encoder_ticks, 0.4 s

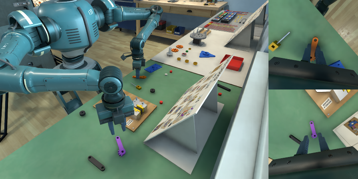R joints 89 40 -94 83 -90 85 -106, 531 -219 916, 0 0 -100, 51 86 0, 30. L joints 86 57 -113 134 -110 73 -70, 301 201 833, 0 0 -100, -50 87 0, 15. Torso joints 381. Base. Camera 796 -446 1352, -50 61 -61, 79 62 -2
3057,2499,979,2993,1023,3018,843,30,3029,2695,761,3569,793,2876,1254,15,381,0,0,2048

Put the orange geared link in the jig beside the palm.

3057,2499,979,2992,1022,3017,841,30,3033,2696,763,3571,797,2879,1254,0,381,0,0,2048
